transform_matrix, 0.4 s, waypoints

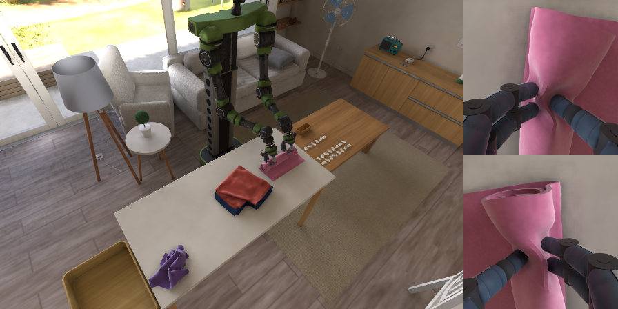R 601 -130 828, 6 0 -100, -100 4 -6, 15, tips 0 -21 146, 12 9 148, -12 12 147. L 599 49 828, 6 0 -100, 100 0 6, 11, tips 0 18 146, 12 -11 147, -12 -8 148. Base. Camera 1259 -1083 2140, -49 45 -75, 63 78 5
right matrix: -0.035 -0.998 0.057 0.601 -0.999 0.035 0.002 -0.130 -0.004 -0.056 -0.998 0.828; gripper: 0.015; thumb: 0.000 -0.021 0.146; index: 0.012 0.009 0.148; middle: -0.012 0.012 0.147
left matrix: 0.000 0.998 0.057 0.599 1.000 0.001 -0.003 0.049 -0.003 0.057 -0.998 0.828; gripper: 0.011; thumb: 0.000 0.018 0.146; index: 0.012 -0.011 0.147; middle: -0.012 -0.008 0.148
base: 0.000 0.000 0.000

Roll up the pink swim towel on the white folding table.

right matrix: -0.035 -0.984 -0.173 0.559 -0.999 0.034 0.009 -0.130 -0.003 0.174 -0.985 0.829; gripper: 0.000; thumb: 0.000 -0.014 0.144; index: 0.012 0.003 0.145; middle: -0.012 0.005 0.145
left matrix: -0.002 0.985 -0.171 0.558 1.000 0.001 -0.004 0.049 -0.004 -0.171 -0.985 0.831; gripper: 0.000; thumb: 0.000 0.011 0.143; index: 0.012 -0.005 0.145; middle: -0.012 -0.002 0.145
